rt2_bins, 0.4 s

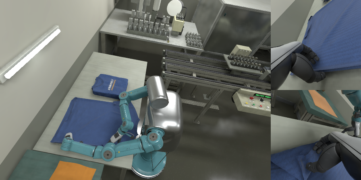R 357 184 21, 0 -1 -100, 78 62 0, 42, tips 15 18 125, 21 75 125, 4 75 125. L 694 241 20, 1 0 -100, -58 82 0, 38, tips 15 -21 124, 21 -74 125, 4 -73 126. Base. Camera 267 682 1219, 1 -69 -73, -98 -15 13

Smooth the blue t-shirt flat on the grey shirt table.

0 128 128 128 128 128 128 142 128 128 127 128 128 128 128 128 128 128 128 122 128 128 128 155 128 128 128 128 128 128 128 128 128 128 128 128
